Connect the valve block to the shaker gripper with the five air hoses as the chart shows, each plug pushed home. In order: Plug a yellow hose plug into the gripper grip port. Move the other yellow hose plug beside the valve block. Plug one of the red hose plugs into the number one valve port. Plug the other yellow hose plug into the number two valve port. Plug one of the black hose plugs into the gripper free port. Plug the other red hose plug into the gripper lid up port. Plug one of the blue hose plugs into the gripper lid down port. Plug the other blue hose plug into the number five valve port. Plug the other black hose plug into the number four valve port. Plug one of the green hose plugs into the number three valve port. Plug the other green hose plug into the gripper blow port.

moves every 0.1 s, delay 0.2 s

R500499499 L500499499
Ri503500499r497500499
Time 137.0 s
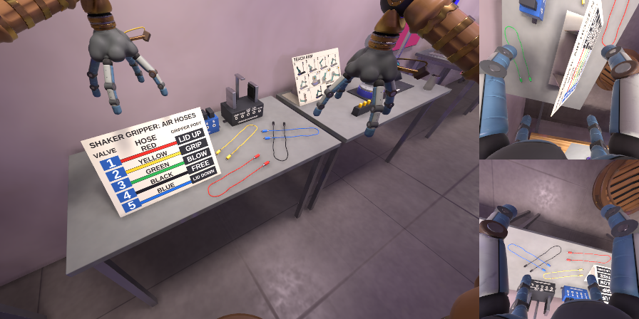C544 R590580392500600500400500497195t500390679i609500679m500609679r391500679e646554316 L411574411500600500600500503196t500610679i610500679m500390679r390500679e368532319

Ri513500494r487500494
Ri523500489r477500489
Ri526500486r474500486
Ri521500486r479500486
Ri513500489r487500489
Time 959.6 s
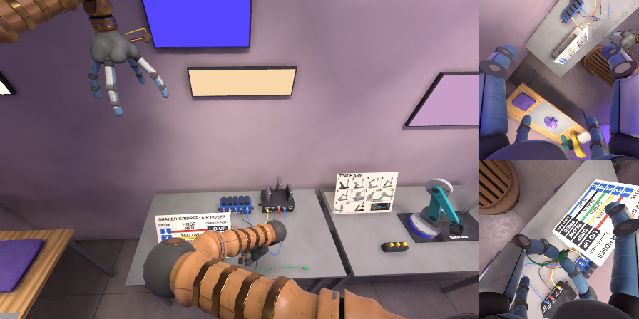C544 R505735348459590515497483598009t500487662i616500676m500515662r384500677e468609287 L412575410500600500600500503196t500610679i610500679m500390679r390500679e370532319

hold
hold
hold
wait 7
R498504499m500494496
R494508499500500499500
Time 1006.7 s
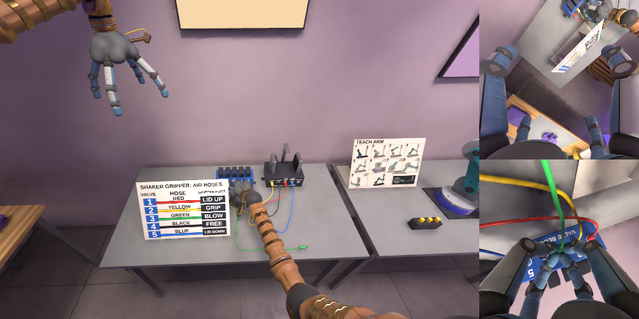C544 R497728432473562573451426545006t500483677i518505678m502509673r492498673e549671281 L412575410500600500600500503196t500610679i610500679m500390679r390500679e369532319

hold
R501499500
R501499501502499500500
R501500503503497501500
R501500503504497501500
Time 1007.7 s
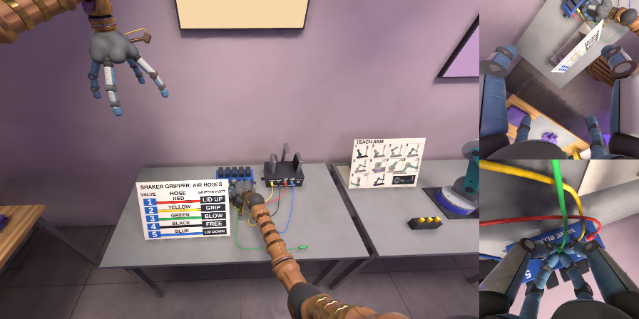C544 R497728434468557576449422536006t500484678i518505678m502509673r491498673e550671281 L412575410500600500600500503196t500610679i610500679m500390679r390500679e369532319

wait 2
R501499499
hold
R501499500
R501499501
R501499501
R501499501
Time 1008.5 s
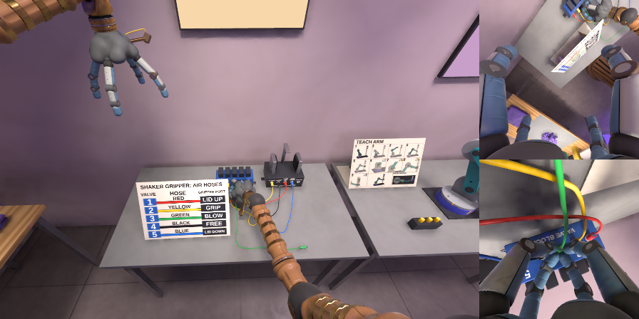C544 R497728435467556576448422535006t500484678i518505678m502509673r491498673e550671282 L412575410500600500600500503196t500610679i610500679m500390679r390500679e369532319

R501499501
R500499501
hold
R501499500
R501499501
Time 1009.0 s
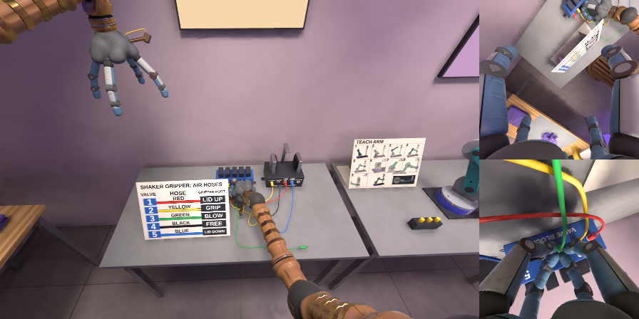C544 R497728436467556576448422535006t500483678i518505678m502509673r491498673e550671283 L412575410500600500600500503196t500610679i610500679m500390679r390500679e369532319

hold
R501499501t500511494i482495490m498492496r508502496
R501499499t500513493i480495488m498490494r510502494
hold
hold
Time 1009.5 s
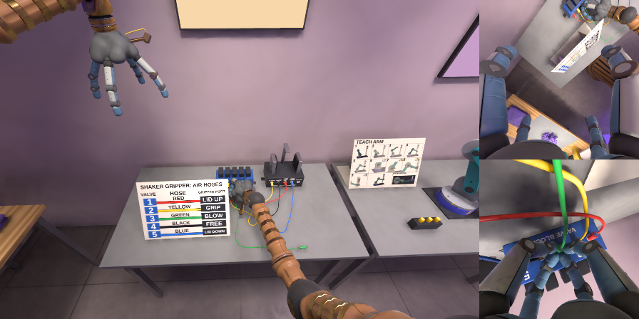C544 R497729436467556576448422535006t500484678i517505678m502509673r491498673e550671284 L412575410500600500600500503196t500610679i610500679m500390679r390500679e369532319

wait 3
Rt500515492i477494486m498487492r512502492
R501499500t500516491i476494485m498485491r514502491
Rt500516490i475494484m498485490
R501499501t500518489i473494483m498483488r516502489
R501499502t500517490i475494484m498484489r514502490
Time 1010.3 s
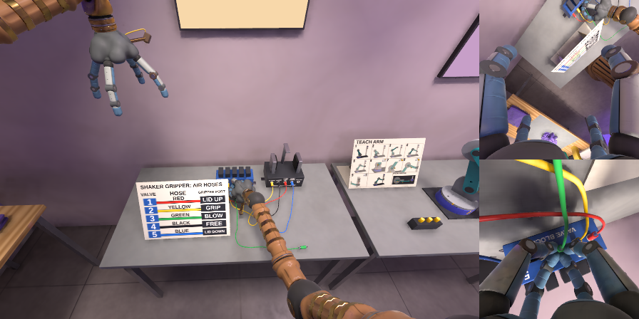C544 R497728436467556576448422535005t500484678i517506678m502509674r492498673e550671283 L412575410500600500600500503196t500610679i610500679m500390679r390500679e369532319

Rt500519488i472494481m498481487r517503488
R501499502t500521486i469494478m498478484r520503485
R501499503t500524484i466494475m498475481r523503482
R501499503
Rt500523485
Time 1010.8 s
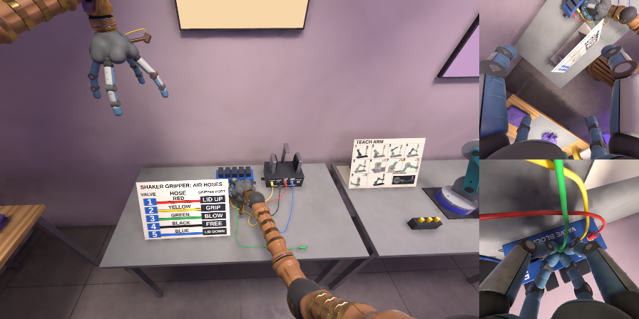C544 R497728437467556576449422535004t500485678i516506678m502508673r493497673e550670284 L412575410500600500600500503196t500610679i610500679m500390679r390500679e369532319

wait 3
R501499503
R501499504
R501500504
R501500504
R501500504
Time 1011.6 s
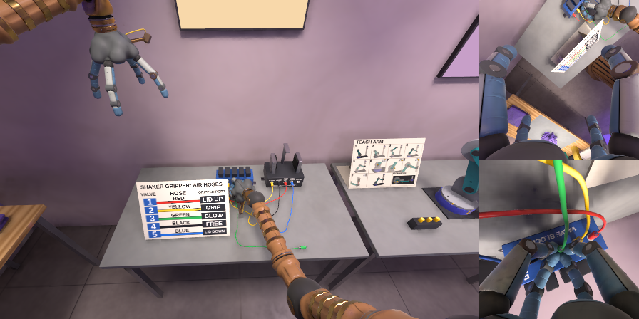C544 R497728438467556576449422535004t500485678i516506677m502508673r493497672e550670285 L412575411500600500600500503196t500610679i610500679m500390679r390500679e369532319

hold
hold
R501500504
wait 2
R501501504501500500500
R500501504502501500500
R500501504503501500500
R500501503503501500500
R500501503503501501500
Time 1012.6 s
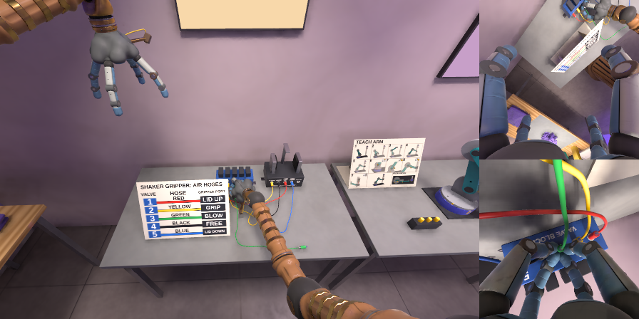C544 R497728438467555577449421534004t500485678i516506677m502508673r493497672e550670285 L412575411500600500600500503196t500610679i610500679m500390679r390500679e369532320

R501501503503501501500
R501500502502501500500
R501500502501501500500
hold
hold
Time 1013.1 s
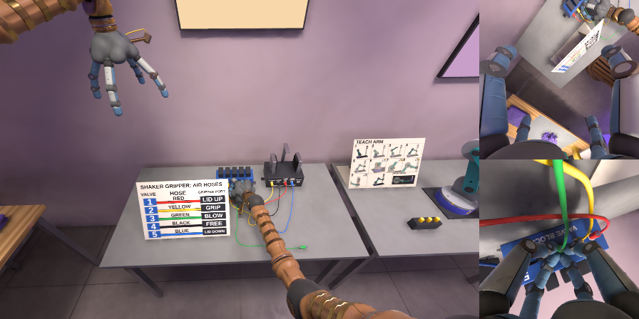C544 R497729438468551580450419531004t500485678i516506677m502508673r493497672e549670284 L412575411500600500600500503196t500610679i610500679m500390679r390500679e369532320

hold
R501500501
R501499500
hold
R501499499
R501499498
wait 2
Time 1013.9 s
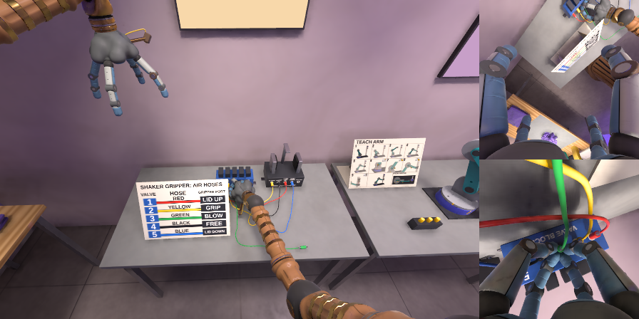C544 R497729438468550580450419531004t500485678i516506677m502508673r493497672e549671283 L412575410500600500600500503196t500610679i610500679m500390679r390500679e369532319

hold
hold
hold
hold
hold
R501499498
hold
R501499497
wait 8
Rt500521487i470496479m498478485r519503486
R502499497t500511493i483496489m498491494r507503495
R502499495t500499500i499496499m498507503r491503504
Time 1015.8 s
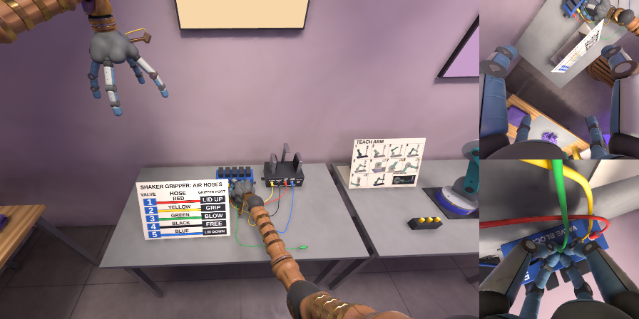C544 R497729437468550580450419531004t500485678i516507677m502508673r493497672e550671283 L412575410500600500600500503196t500610679i610500679m500390679r390500679e369532319

R502498494t500494501i505496501m498512505r486502506
R502496493t500494501i506492501
R502495494t500495501i505494502m500507503
R502495495t500498500i503493501r495501502
R502495495t500501500
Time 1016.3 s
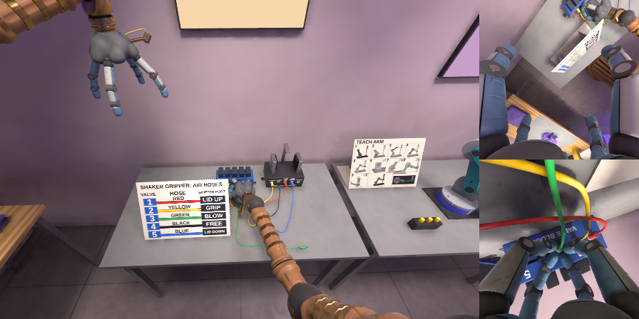C544 R497728436468550580450419531019t500479679i520504678m500518678r483499677e550672281 L412575410500600500600500503196t500610679i610500679m500390679r390500679e369532319

R502495495i499499500r499500501
R501495495
R501494496i498502499
R502494496
R502495496
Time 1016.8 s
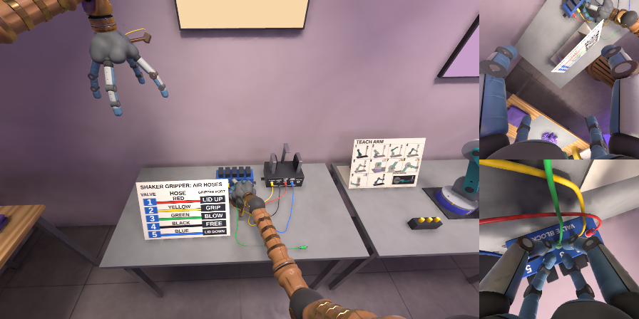C544 R498726433468550580450419531023t500478679i522499679m500521679r478500679e551673278 L412575410500600500600500503196t500610679i610500679m500390679r390500679e369532319

R502495496
R502495495
R502494495
R502494496
R502495496
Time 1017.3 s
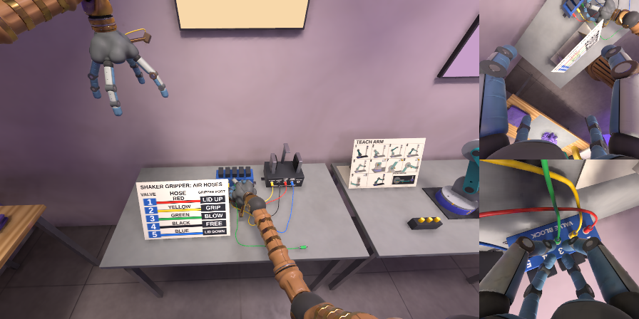C544 R498724432468550580450419531023t500479679i521500678m500521679r478500679e552673276 L412575410500600500600500503196t500610679i610500679m500390679r390500679e369532319

R502495496
R501494496
R501495496
R502495496
R502494496
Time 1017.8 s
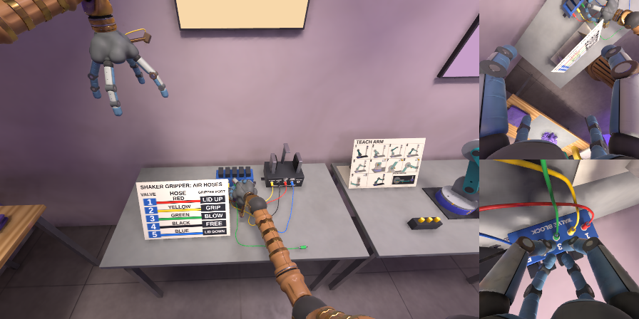C544 R499721430468550580450419531022t500479679i521500678m500521679r478500679e552674274 L412575410500600500600500503196t500610679i610500679m500390679r390500679e369532319

R502494497
R501494497
R501494496
R501495496
R502495496
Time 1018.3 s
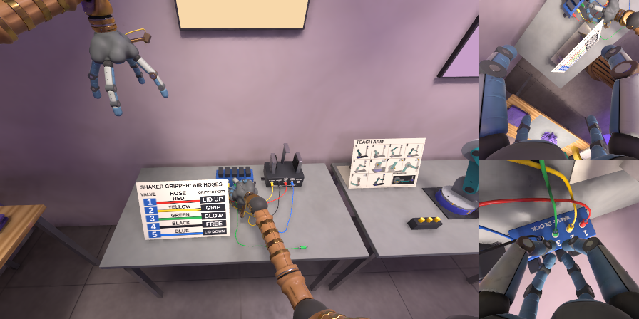C544 R499718428468550580450419531022t500479679i521500678m500521679r478500679e553675272 L412575410500600500600500503196t500610679i610500679m500390679r390500679e369532319

hold
hold
R501499499
hold
Rt500498500i502500500m500503500r498500499
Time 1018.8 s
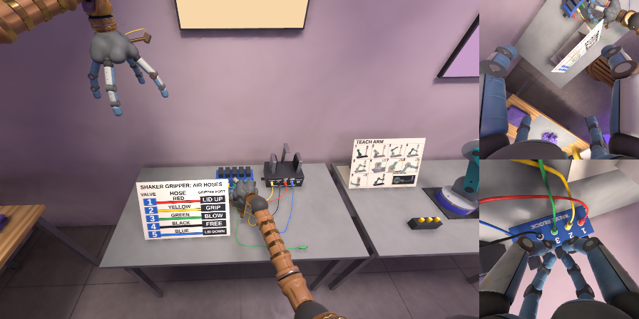C544 R499717427468550580450419531022t500479679i521500678m500521679r478500679e553675271 L412575410500600500600500503196t500610679i610500679m500390679r390500679e369532319

R505496495499503500500t500497500i503500500
R509492490498505499500t500498500r498500500
R513488485496508499500
R517485483494511499500
R519484480494512498500
R521485480494512498500
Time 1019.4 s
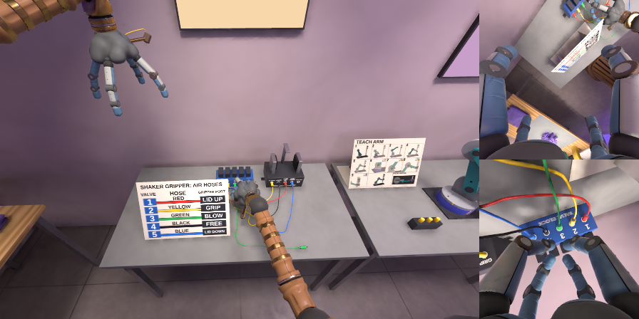C544 R504713422476555580452421539028t500476679i524500678m500523679r476500679e554676267 L412575410500600500600500503196t500610679i610500679m500390679r390500679e369532319

R521489480494512498500
R522493481494513498500
R522495481495513498500
R522497480497513498500
R523500478497513497500
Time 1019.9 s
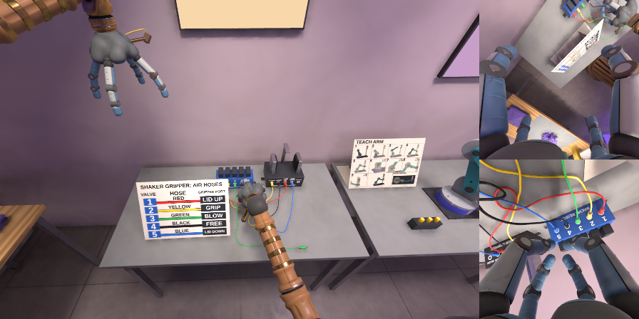C544 R516707412497564577461428558028t500476679i524500678m500524679r476500679e555677261 L412575410500600500600500503196t500610679i610500679m500390679r390500679e369532319

R523501478497513497500
R523501478497514498500
R523502478497514498500
R522502478497513497500
R522503477497513497500
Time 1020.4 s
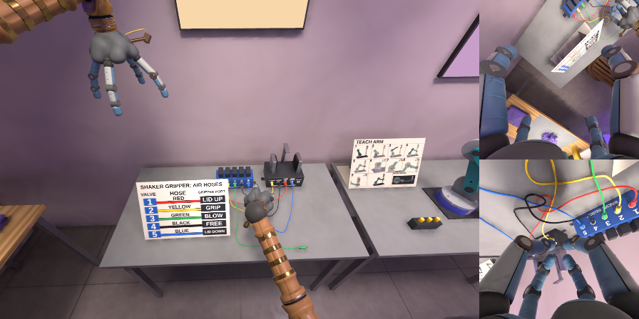C544 R529708400518568572474433570028t500476679i524500678m500524679r476500679e557678255 L412575410500600500600500503196t500610679i610500679m500390679r390500679e369532319

R522501477497513498500
R522500477497513498500
R522502477496513498500
R522503478496513498500
R523503479497514497500
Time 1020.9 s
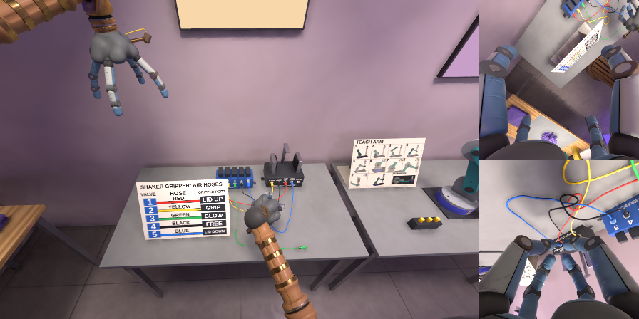C544 R541709387536570561490438577028t500476679i524500678m500524679r476500679e559678250 L412575410500600500600500503196t500610679i610500679m500390679r390500679e369532319

R523504479497514497500
R523505478496513498500
R523505478496513499500
R524506480497513500500
R526508481497513500500
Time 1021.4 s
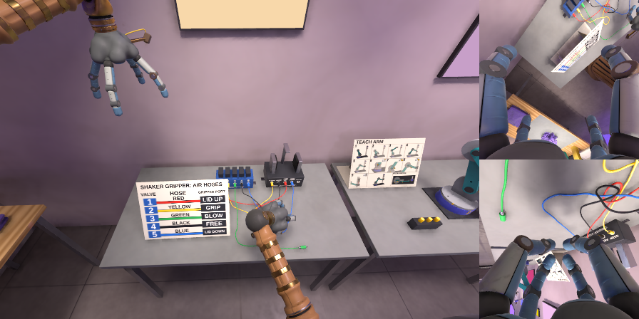C544 R554711375552572546507442581028t500476679i524500678m500524679r476500679e560678248 L412575411500600500600500503196t500610679i610500679m500390679r390500679e369532319

R526510481497513499500
R525511482497513499500
R523511482497513500500
R522512482497513500500
R520514483496512500500
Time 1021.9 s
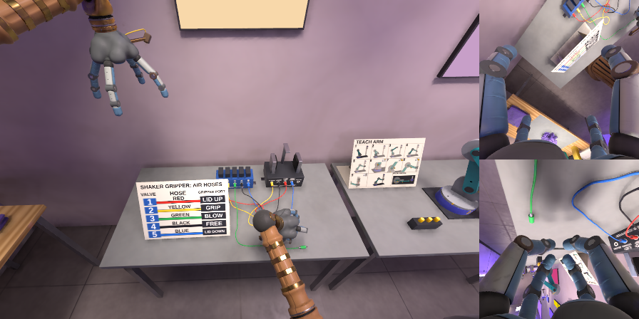C544 R568716364562573528527446580028t500476679i524500678m500524679r476500679e561678247 L412575411500600500600500503196t500610679i610500679m500390679r390500679e369532319

R517515484497512500500
R514518485498510500500
R511522486499507500500
R507521488500504500500
R504516491500503500500
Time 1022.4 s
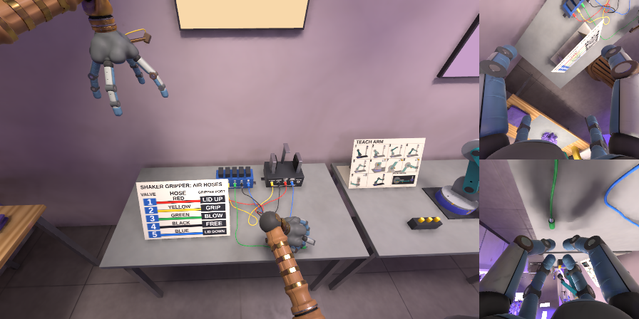C544 R577725355566574511543450575028t500476679i524500678m500524679r476500679e561678247 L412575411500600500600500503196t500610679i610500679m500390679r390500679e369532319

R502509495
hold
hold
hold
R501500499
R501501500
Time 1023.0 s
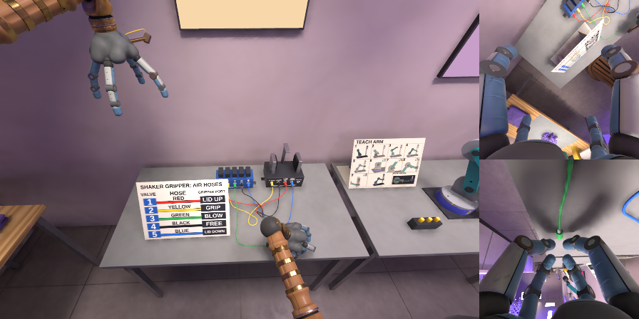C544 R579731352567574508546450574028t500476679i524500678m500524679r476500679e562678245 L412575411500600500600500503196t500610679i610500679m500390679r390500679e369532319

R501503500
R501504500500499500500
R500505500
R500505500
R500505500501499501500
R501505499
